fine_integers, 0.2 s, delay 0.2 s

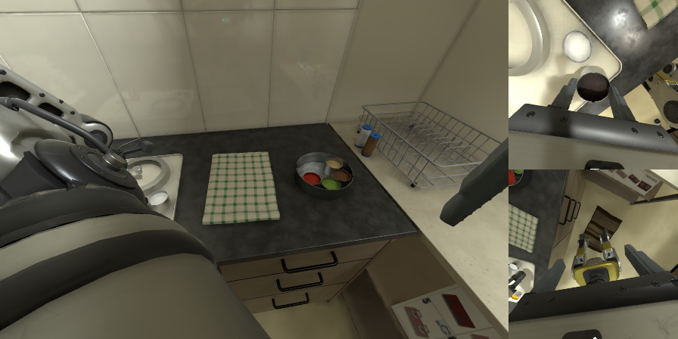R 276 -49 1238, 0 0 -100, 0 -100 0, 110. L 88 485 964, 0 0 -100, -8 -100 0, 59. Base. Head 46 43. Camera 97 59 1364, 51 52 -68, 72 -70 0
27573,-4911,123816,31414,-4,2,11000,8759,48512,96410,31359,-1258,-54,5852,0,0,0,7997,7520

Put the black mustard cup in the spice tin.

27602,-4882,123810,31416,-2,0,11000,15866,48010,97733,31190,-3981,12,5542,2,-2,0,7991,7525
